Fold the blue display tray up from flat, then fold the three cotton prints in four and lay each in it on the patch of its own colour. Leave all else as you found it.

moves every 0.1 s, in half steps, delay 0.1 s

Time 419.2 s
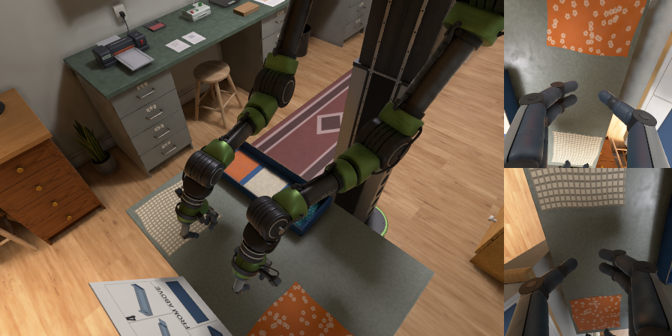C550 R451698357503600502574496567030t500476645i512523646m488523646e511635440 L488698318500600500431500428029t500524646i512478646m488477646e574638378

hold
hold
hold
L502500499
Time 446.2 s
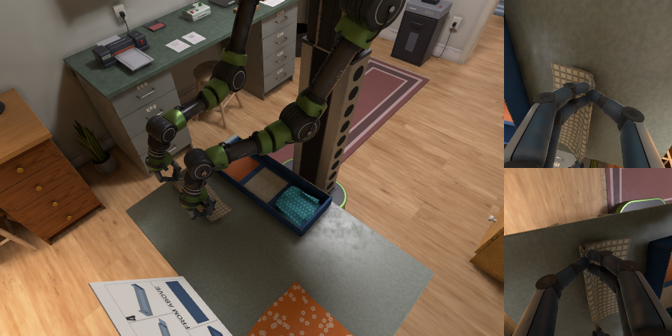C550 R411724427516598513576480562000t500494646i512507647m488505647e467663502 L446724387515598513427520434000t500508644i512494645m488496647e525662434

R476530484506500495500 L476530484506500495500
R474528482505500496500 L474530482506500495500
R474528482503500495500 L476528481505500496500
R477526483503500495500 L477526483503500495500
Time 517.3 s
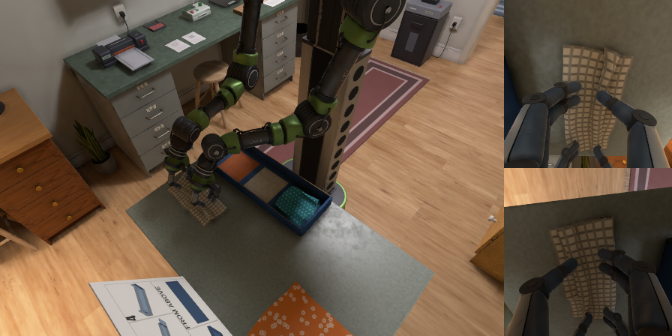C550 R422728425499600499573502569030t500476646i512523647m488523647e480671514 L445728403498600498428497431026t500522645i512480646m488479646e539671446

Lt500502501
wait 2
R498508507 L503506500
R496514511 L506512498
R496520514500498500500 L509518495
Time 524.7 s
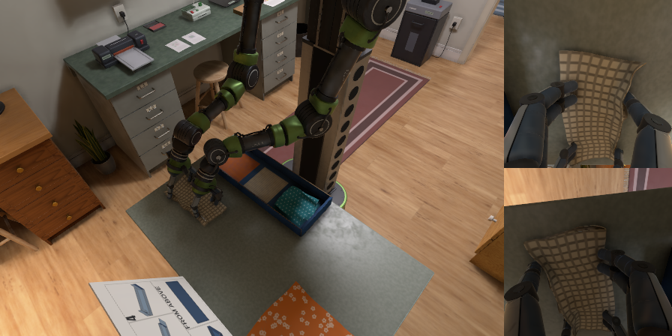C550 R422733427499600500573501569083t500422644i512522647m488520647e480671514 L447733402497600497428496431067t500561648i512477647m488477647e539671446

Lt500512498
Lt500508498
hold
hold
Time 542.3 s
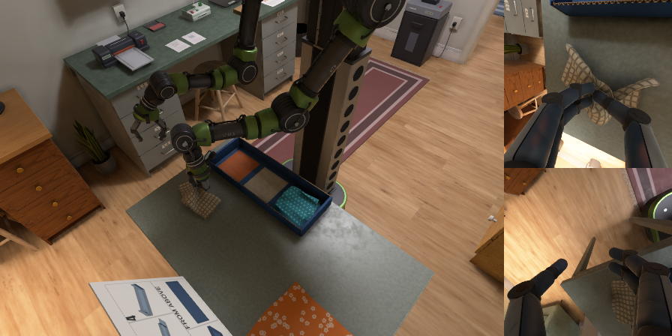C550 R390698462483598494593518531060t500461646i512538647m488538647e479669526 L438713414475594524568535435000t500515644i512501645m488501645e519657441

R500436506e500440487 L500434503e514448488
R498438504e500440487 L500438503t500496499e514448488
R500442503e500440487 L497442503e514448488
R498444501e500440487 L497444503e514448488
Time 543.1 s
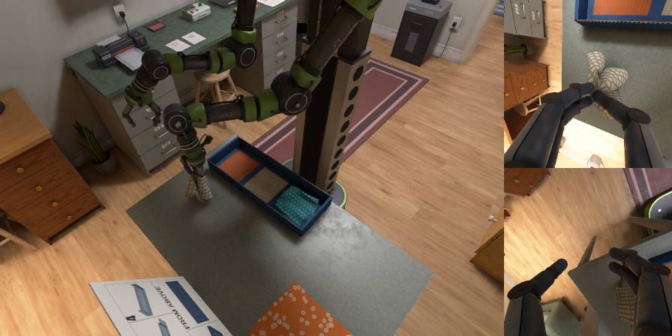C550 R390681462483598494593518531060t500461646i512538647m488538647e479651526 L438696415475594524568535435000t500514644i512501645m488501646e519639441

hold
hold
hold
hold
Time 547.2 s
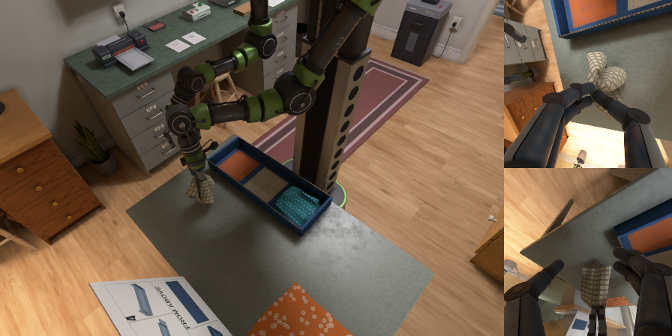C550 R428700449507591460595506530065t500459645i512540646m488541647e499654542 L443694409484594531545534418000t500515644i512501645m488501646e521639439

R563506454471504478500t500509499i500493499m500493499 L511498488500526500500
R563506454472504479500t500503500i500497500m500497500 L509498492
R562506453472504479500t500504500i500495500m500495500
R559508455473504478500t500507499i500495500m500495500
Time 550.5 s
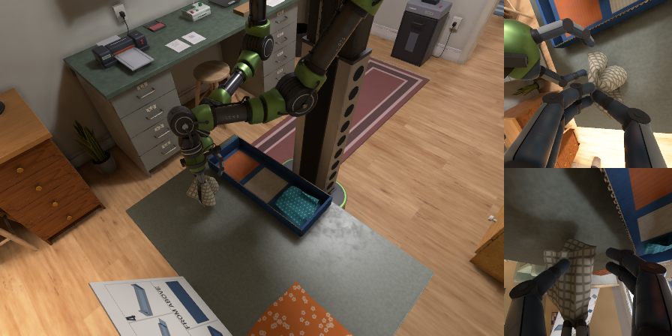C550 R450716421522574436596494526052t500465645i512534647m488534647e495654537 L445693407488594532534535413000t500515644i512501645m488501646e523640439

R503518482
hold
hold
hold
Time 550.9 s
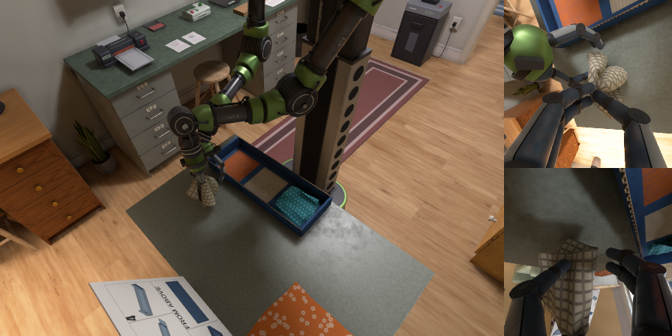C550 R450718418522574436596494526052t500465645i512534647m488534647e494653534 L445693407488594532534535413000t500515644i512501645m488501646e523640439

hold
Rt500505501i500495500m500495500
hold
Rt500505500i500495500m500494500
Rt500506500i500495500m500494500
Rt500506500i500494500m500494500
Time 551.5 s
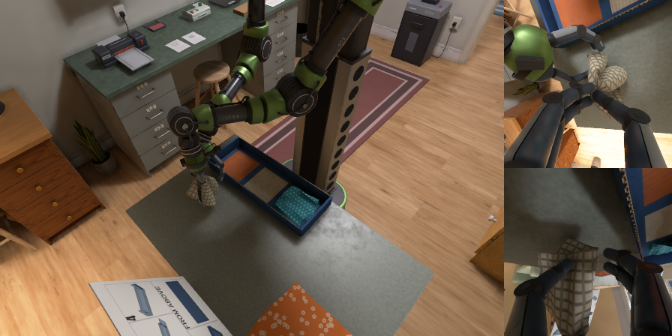C550 R450718418522574436596494526042t500470646i512529647m488529647e494653534 L445693407488594532534535413000t500515644i512501645m488501646e523640439

Rt500506500i500494500m500494500
Rt500506500i500494500m500494500
Rt500506500i500494500m500494500
Rt500506500i500494500m500494500
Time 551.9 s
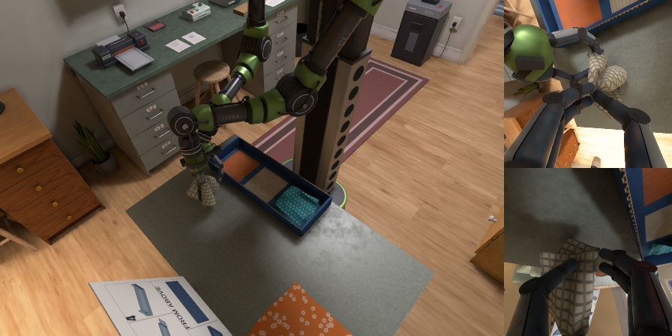C550 R450718418522574436596494526028t500477646i512522647m488521647e494653534 L445693407488594532534535413000t500515644i512501645m488501646e523640439

Rt500506500i500494500m500494500
Rt500506500i500494500m500494500
Rt500506500i500494500m500494500
Rt500506500i500494500m500494500
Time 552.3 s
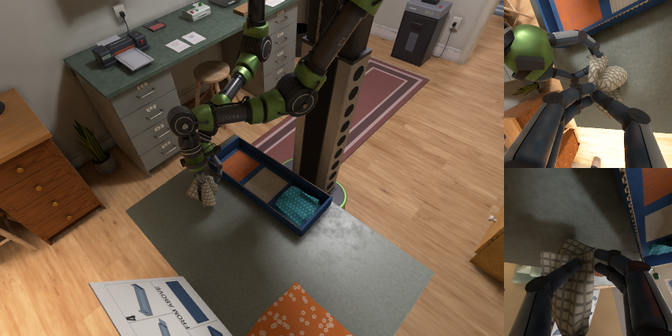C550 R450718418522574436596494526014t500484646i512516647m488515647e494653534 L445693407488594532534535413000t500515644i512501645m488501646e523640439

Rt500506500i500494500m500494500
Rt500506500i500494500m500494500
Rt500506500i500494500m500494500
Rt500506499i500494499m500494499
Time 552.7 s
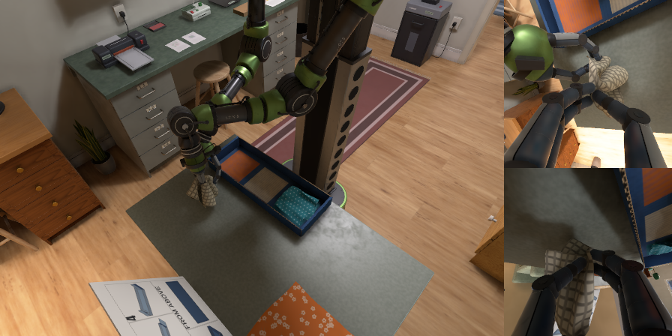C550 R450718418522574436596494526000t500491646i512509647m488508647e494653534 L445693407488594532534535413000t500514644i512501645m488501646e523640439

Rt500507499i500493499m500493499
Rt500503499i500492499m500492499
Rt500504498i500496498m500496498
Rt500509496i500493497m500493497
Rt500513495i500491496m500491496
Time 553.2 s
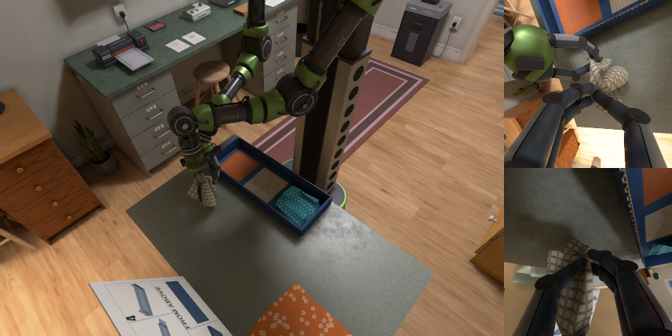C550 R450718418522574436596494526000t500491647i512507648m488507648e494653534 L445693407488594532534535413000t500514644i512501645m488501646e523640439

Rt500514495i500490496m500490496
hold
Rt500513494
Rm500489495
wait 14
R485488497510496505500 L496500483501494502500
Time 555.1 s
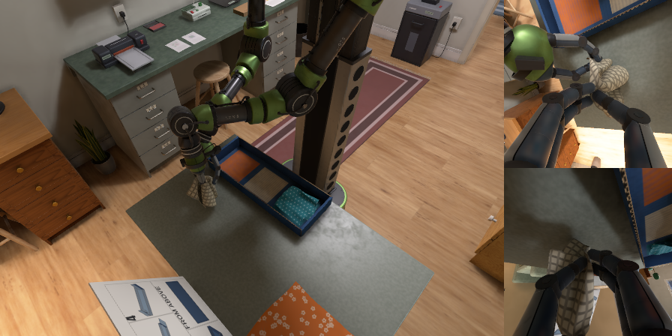C550 R450718418522574436596494526000t500492647i512508648m488507648e494653534 L445693407488594532534535413000t500514644i512501645m488501646e523640439

R470474489521490509500 L495500463504490502500
R458460481527486514500 L493498446505486503500
R455456478530486514500 L492500438505484503500
R455456478533486514500 L492500436505484503500
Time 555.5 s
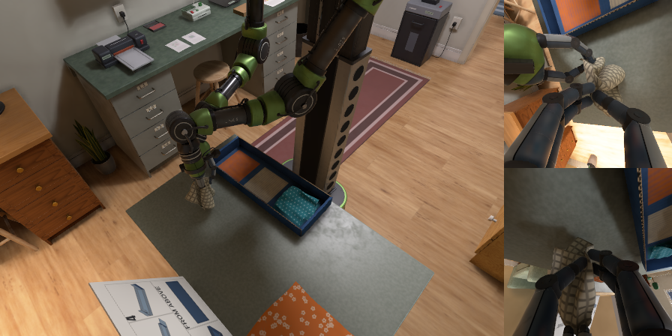C550 R445713415520582447595496531000t500492647i512508648m488507648e490653528 L444693400485593534539537416000t500514644i512501645m488501646e521638435

R456456479531486515500 L492498438505484503500
R457456477529486515500 L493498443504486505500
R460460471524486516500 L496498449503486503500
R460464466520488517500 L495500454501486502500m500504498
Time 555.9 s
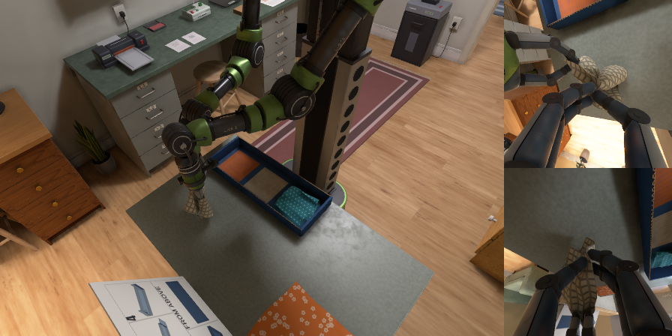C550 R438706411516591463593499538000t500492647i512508648m488507648e485650518 L442692390480591535545541421000t500514644i512501645m488501646e519635430

R462468461517490517500 L495500457501486502500t500495499
R462470459514490517500 L493500458500488500500
R464470457513490515500 L495500460500488500500
R465470456511490517500 L495500460500488500500i500504498
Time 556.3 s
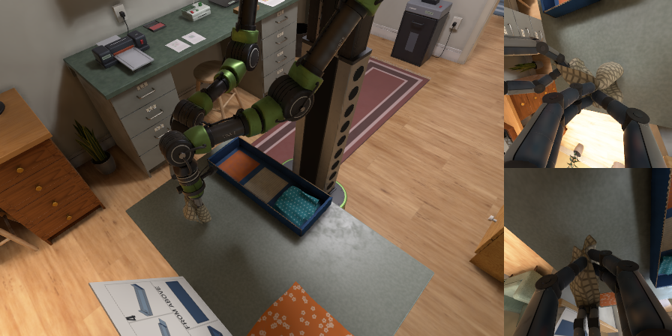C550 R432701405510595472590504543000t500492647i512508648m488507648e481647509 L441692383477591534551541424000t500514644i512501645m488501646e516632426

R467468458511490517500 L495500460501488502500m500505498
R467468458511490517500 L495500460501488502500
R466470460510490515500 L495500463500488500500t500495498
R474478472509492511500 L496502474
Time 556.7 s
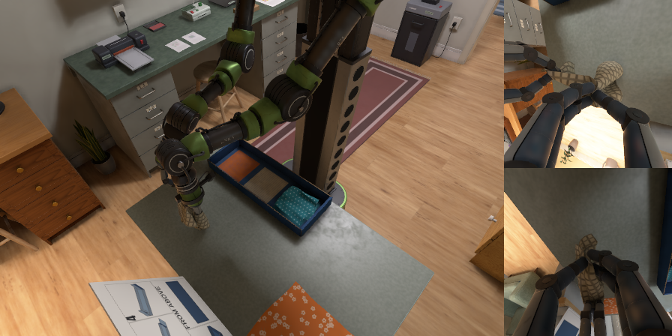C550 R427696397503598478587508548000t500493647i512507648m488506648e477642500 L440692376474591534555542428000t500514645i512501646m488501646e514628421

hold
hold
L501500502i500505498
hold
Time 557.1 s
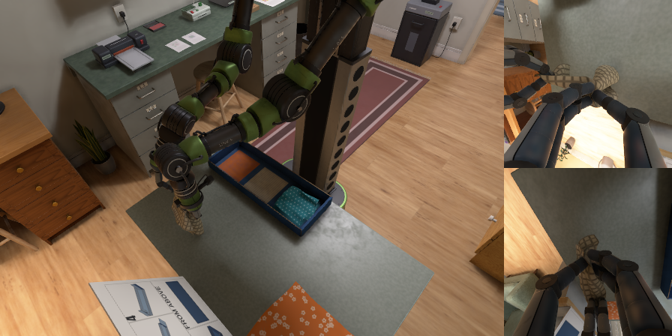C550 R425695395500598481586509551000t500493647i512507648m488506648e476640497 L440692374474591533557542429000t500514645i512501646m488501646e513627420

hold
hold
hold
hold
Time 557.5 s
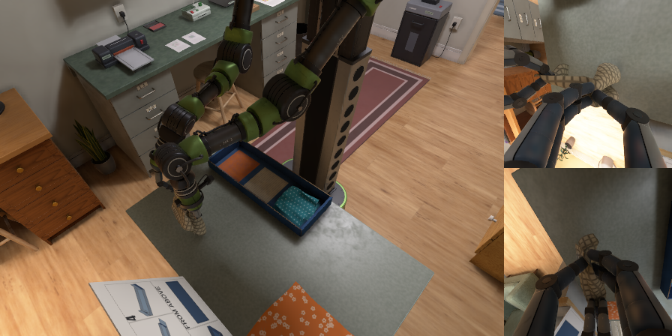C550 R425695395500598481586510551000t500493647i512507648m488506648e475640497 L440692374474591533557542429000t500514645i512501646m488501646e513627420

hold
hold
hold
hold
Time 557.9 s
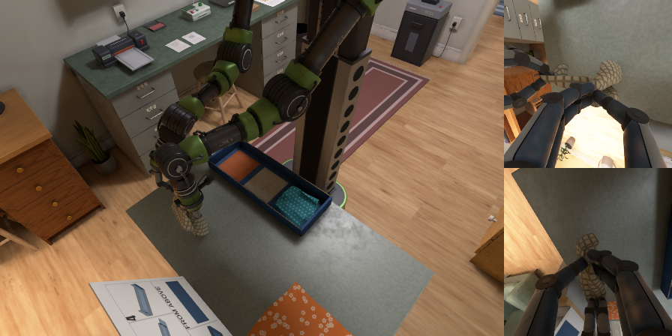C550 R425695395500598481586510551000t500493647i512507648m488506648e476640497 L440692374474591533557542429000t500514645i512501646m488501646e513627420

hold
hold
hold
hold
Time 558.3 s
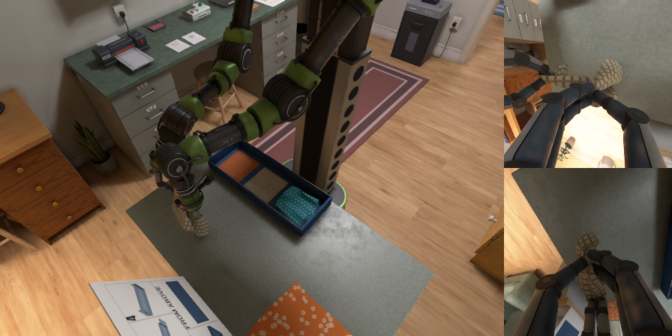C550 R425695395500598481586510551000t500493647i512507648m488506648e476640497 L440692374474591533557542429000t500514645i512501646m488501646e513627420

hold
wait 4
R499512511497500500500 L498512513
R499520517 L494524524500500503500
R495528528 L490534535
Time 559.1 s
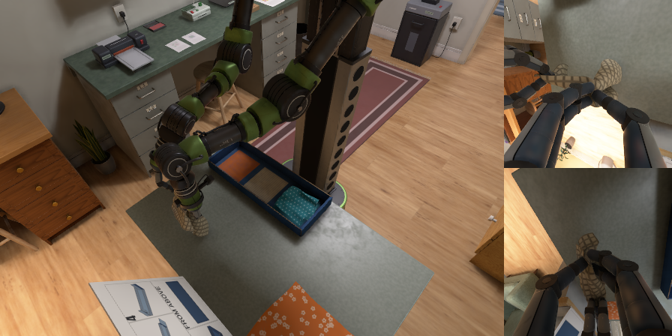C550 R425695395500598481586510551000t500493647i512507648m488506648e476641498 L440693375474591533557542429000t500514644i512501646m488501646e514627421

R491526536 L490534540
R488524542 L487534543500500500500
R488524544 L485532544
R486526546 L485532544
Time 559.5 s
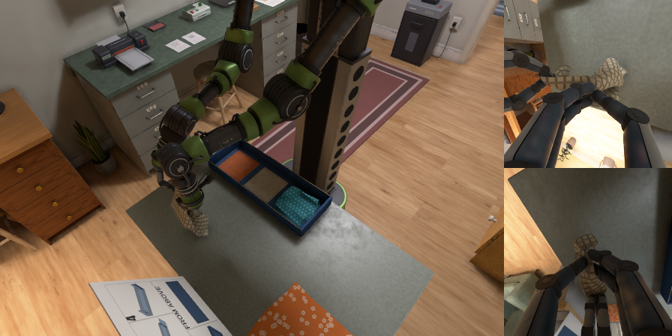C550 R424699400500598480586510551000t500493647i512507648m488506648e477643502 L438698381473590533556543429000t500514644i512501646m488501646e513629424

R486526546 L485532544
R486524546 L488532544
R486524546 L488532544
R488524547 L488530544
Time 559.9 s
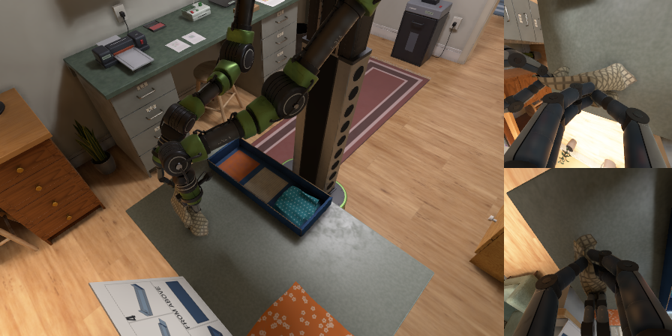C550 R422703407500598480586510551000t500493647i512507648m488506648e477645507 L436703387473591533557542429000t500514644i512501646m488501646e513629426

R488524547 L488530544
R490526547 L494532545
R495528546 L495532546
R496530548 L496532545
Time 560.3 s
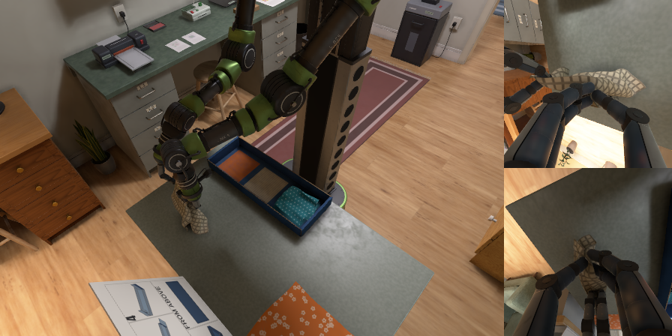C550 R420707413500598480586510550000t500493647i512507648m488506648e479647511 L434708394473591533557543429000t500514644i512501646m488501646e512630429

R496530548 L498532547
R498528547 L498532547
R498528547 L499532545
R498528547 L496532545
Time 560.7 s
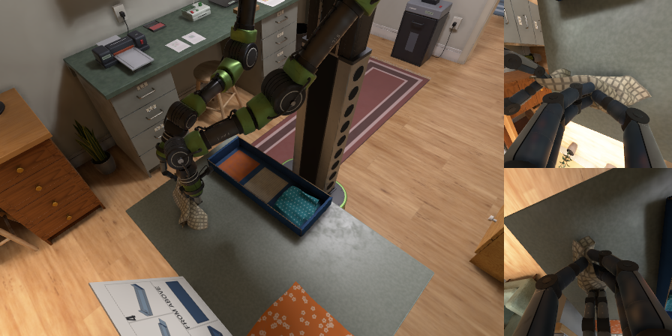C550 R420711420500598480586510550000t500493647i512507648m488506648e481649516 L434713401473591533557543429000t500514644i512501646m488501646e512631433

R496528545 L497532542
R497520534 L497524531
hold
hold
